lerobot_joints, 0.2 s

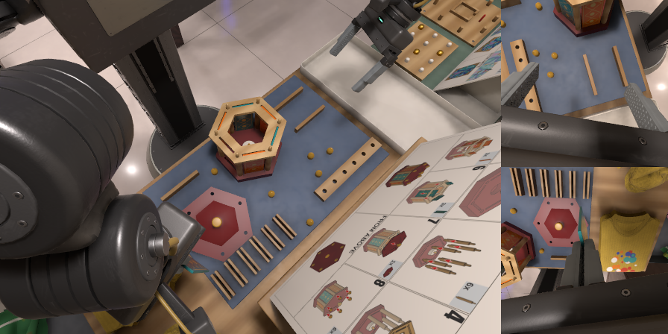R joints 127 21 -127 82 -74 37 129, 588 -257 313, 0 0 -100, 27 -96 0, 3. L joints 108 51 -107 102 -62 37 31, 493 252 230, -15 -54 -83, -88 45 -13, 110. Torso joints 726. Base. Camera 666 -186 703, -28 23 -93, 67 74 -1
{"right_j1.pos": 127.4, "right_j2.pos": 21.2, "right_j3.pos": -127.4, "right_j4.pos": 82.0, "right_j5.pos": -73.6, "right_j6.pos": 37.0, "right_j7.pos": 129.0, "right_grip.pos": 2, "left_j1.pos": 108.3, "left_j2.pos": 50.8, "left_j3.pos": -106.6, "left_j4.pos": 102.3, "left_j5.pos": -62.0, "left_j6.pos": 37.5, "left_j7.pos": 31.2, "left_grip.pos": 100, "t1.pos": 726.0, "forward.pos": 0.0, "left.pos": 0.0, "turn_left.pos": 0.0}

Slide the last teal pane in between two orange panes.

{"right_j1.pos": 128.4, "right_j2.pos": 21.1, "right_j3.pos": -126.9, "right_j4.pos": 84.9, "right_j5.pos": -72.7, "right_j6.pos": 37.4, "right_j7.pos": 122.7, "right_grip.pos": 0, "left_j1.pos": 108.3, "left_j2.pos": 50.9, "left_j3.pos": -106.5, "left_j4.pos": 102.4, "left_j5.pos": -62.0, "left_j6.pos": 37.4, "left_j7.pos": 31.2, "left_grip.pos": 100, "t1.pos": 726.1, "forward.pos": 0.0, "left.pos": 0.0, "turn_left.pos": 0.0}
